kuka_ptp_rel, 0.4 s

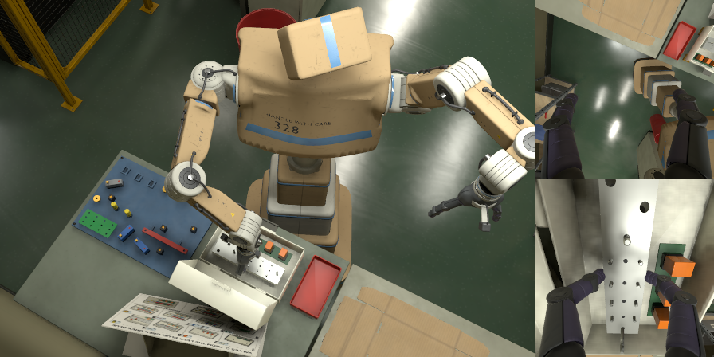R joints 88 11 -117 83 -64 1 6, 392 -159 69, -2 -2 -100, -92 40 1, 49, tips 0 -33 146, 0 33 146. L joints 155 3 142 69 84 77 -42, 378 375 517, 0 0 -100, 0 -100 0, 126, tips 0 75 146, 0 -74 147. Torso joints 649. Base. Camera 882 -37 1718, -43 -5 -90, -8 100 -1

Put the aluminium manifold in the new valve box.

R: PTP_REL {A1 -1.25, A2 -0.41, A3 -0.54, A4 -1.35, A5 0.88, A6 -0.53, A7 -0.74}
R: GRIP(33.9)
